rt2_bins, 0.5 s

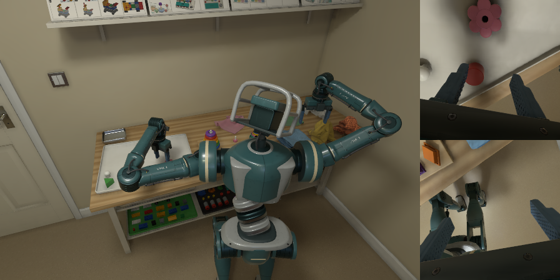R 285 -303 289, 0 0 -100, 0 -100 0, 110. L 215 455 108, 0 -1 -100, -52 -85 1, 60. Base. Camera -729 186 909, 81 2 -59, 1 -100 -1

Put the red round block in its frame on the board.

0 128 128 128 128 128 128 0 108 159 108 129 128 119 115 128 128 128
